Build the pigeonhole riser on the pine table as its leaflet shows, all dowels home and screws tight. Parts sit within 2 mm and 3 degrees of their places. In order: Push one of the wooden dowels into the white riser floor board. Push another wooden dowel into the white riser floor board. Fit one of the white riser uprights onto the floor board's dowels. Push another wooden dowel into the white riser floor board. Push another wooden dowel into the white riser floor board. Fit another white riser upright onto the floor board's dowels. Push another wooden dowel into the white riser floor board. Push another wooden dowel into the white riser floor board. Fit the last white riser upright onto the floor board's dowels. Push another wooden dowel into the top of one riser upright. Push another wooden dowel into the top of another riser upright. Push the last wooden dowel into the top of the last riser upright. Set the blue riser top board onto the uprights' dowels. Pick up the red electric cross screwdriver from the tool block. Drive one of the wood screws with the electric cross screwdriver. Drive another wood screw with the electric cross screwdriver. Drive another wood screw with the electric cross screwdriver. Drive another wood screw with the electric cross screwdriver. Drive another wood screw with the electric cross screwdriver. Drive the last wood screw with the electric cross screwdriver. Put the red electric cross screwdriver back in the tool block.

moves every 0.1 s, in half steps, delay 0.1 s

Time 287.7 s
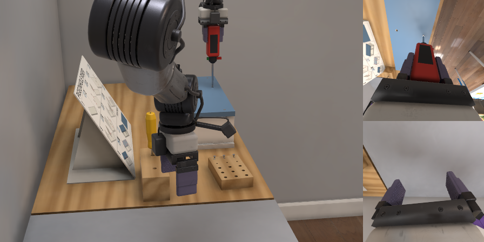C521 R497621489498600500532501405094e485530422 L526599712501600498600499509042e587504687

L505526496
L505526496
L505526496
L505528496
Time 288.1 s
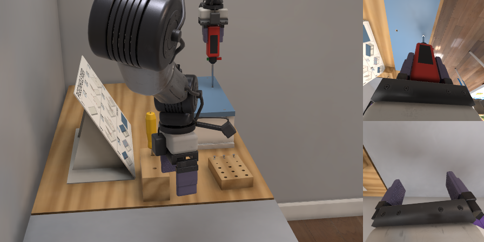C521 R497621489498600500532501405094e485530422 L526600712501600498600499510042e587504687

hold
hold
hold
hold
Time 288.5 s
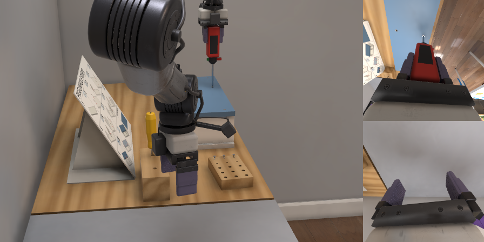C521 R497621489498600500532501405094e485530422 L526600712501600498600499510042e587504687

L505526496
L505526496
L505528496
hold
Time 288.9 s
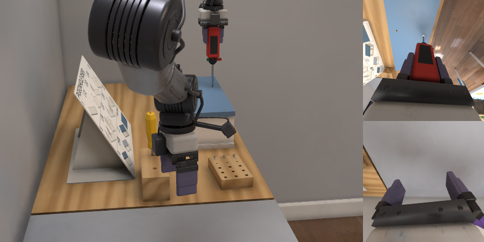C521 R497621489498600500532501405094e485530422 L526600712501600498600499510042e587505687

hold
hold
hold
L505526496
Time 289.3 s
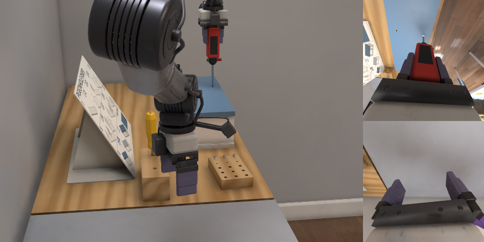C521 R497621489498600500532501405094e485530422 L526601712501600498599499510042e587505687

hold
L505528496
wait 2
L506522495
L508514497
L506498498
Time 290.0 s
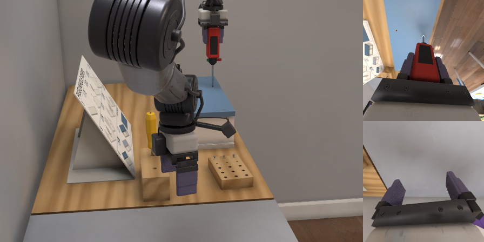C521 R497621489498600500532501405094e485530422 L526601712501600499599499511042e587505687

L505482493
L503474465
L501472430
L496486401
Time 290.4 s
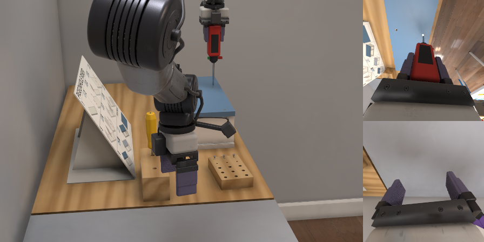C521 R497621489498600500532501405094e485530422 L526598709501600501600499508042e590502687

L496494388
L498498382
L496498378
L493500378
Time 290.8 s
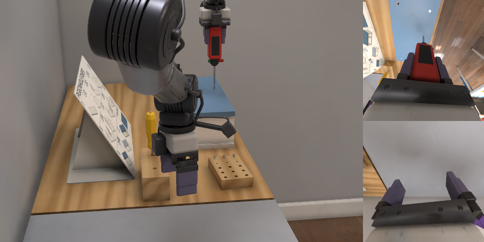C521 R497621489498600500532501405094e485529422 L526596687501600501600499508042e593501687

L494500380
L496500378
L494500380
L494500380e469548489
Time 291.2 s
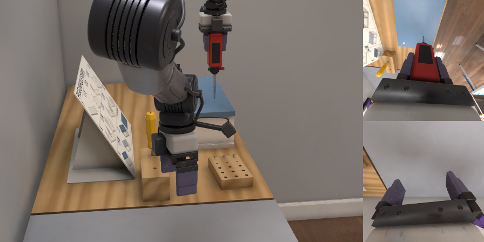C521 R497621489498600500532501405094e485529422 L524596665501600501600499508042e589505686

L495500381e465556484
L496504386
L496512391
L499532399
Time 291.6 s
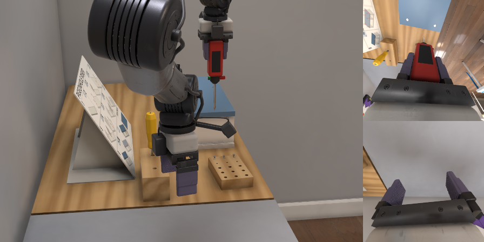C521 R497621489498600500532501405094e485530422 L523596637501600501600499508042e582516683

L498554407
L499570422
L501572433
L501556453
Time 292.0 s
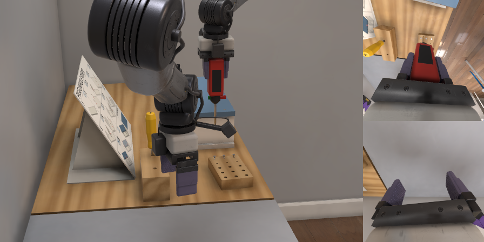C521 R497621489498600500532501405094e485530422 L522604619501600500600499508042e572531676

L499536470e495532474
L499514488
hold
hold
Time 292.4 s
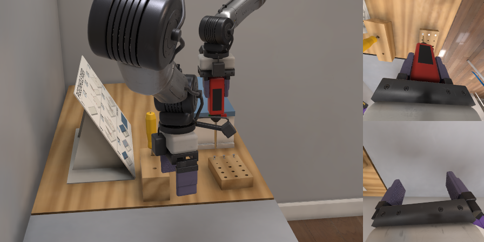C521 R497621489498600500532501405094e485529422 L522615610501600500600499508042e569539670

hold
L500500500
hold
hold
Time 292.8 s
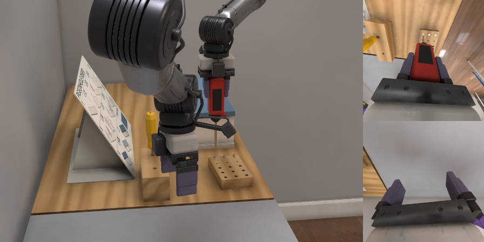C521 R497621489498600500532501405094e485529422 L522615610501600500600499508042e569539670

hold
L498514501
L498528501
L498526501
L499514498
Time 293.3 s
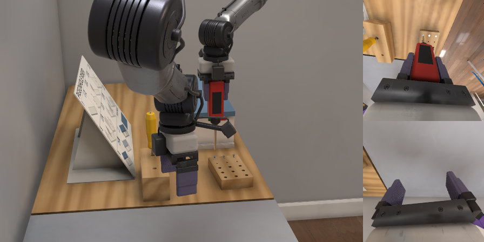C521 R497621489498600500532501405094e485529422 L522619610501600500600499508042e569540669

L500510500
L500510500
L500508500
L500510500
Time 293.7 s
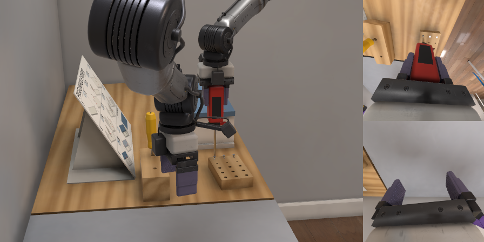C521 R497621489498600500532501405094e485529422 L522621610501600500600499508042e569541668

hold
L502510499
hold
hold
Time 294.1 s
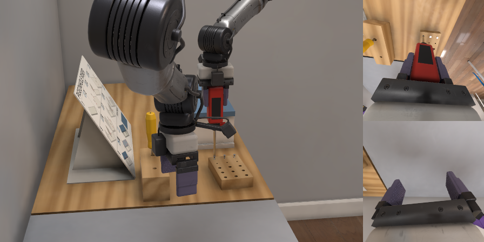C521 R497621489498600500532501405094e485530422 L521622610501600500600499508042e568541668

hold
hold
hold
hold
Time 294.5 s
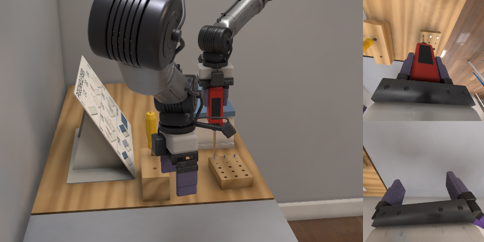C521 R497621489498600500532501405094e485529422 L521622610501600500600499509042e568541668

hold
hold
hold
hold
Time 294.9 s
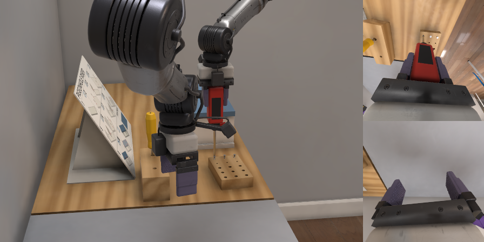C521 R497621489498600500532501405094e485529422 L521622610501600500600499509042e568541668

L500500500
L499494498
L497484500
L497474500
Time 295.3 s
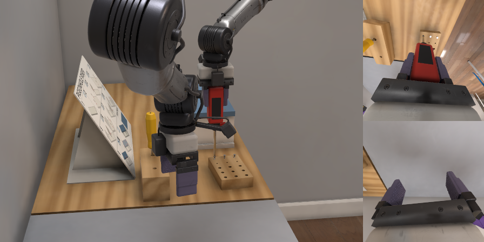C521 R497621489498600500532501405094e485530422 L521622610501600500600499508042e568541668

L498464501
L498456501
L494440512
L493428526
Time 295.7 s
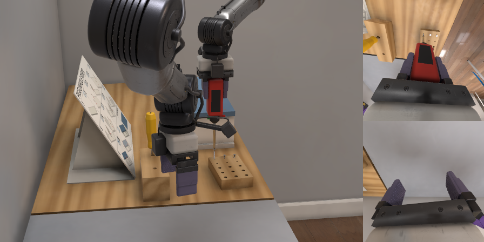C521 R497621489498600500532501405094e485529422 L521616610501600500600499508042e568539670

L489416547
L487412561e523438543
L483420575
L481434586
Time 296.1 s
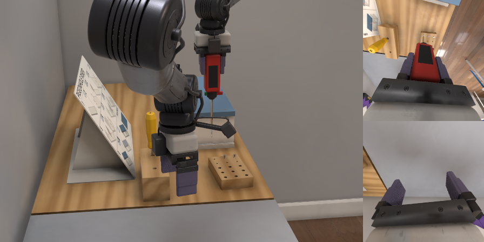C521 R497621489498600500532501405094e485529422 L519598619501600500600499508042e571528678

L476458598
L473480611
L472492619
L473494624501500502500
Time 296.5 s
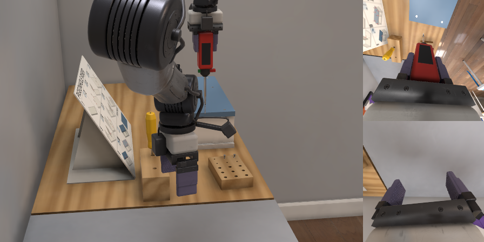C521 R497621489498600500532501405094e485529422 L515589639501600500600499508042e577515684

L473498624
L473500624
L472500622
L470498620e500500500
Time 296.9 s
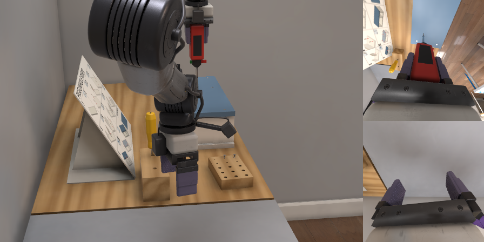C521 R497621489498600500532501405094e485529422 L509589664501600500600499509042e580507687

L471496618e495512497
L474496615
L474496612
L472496604
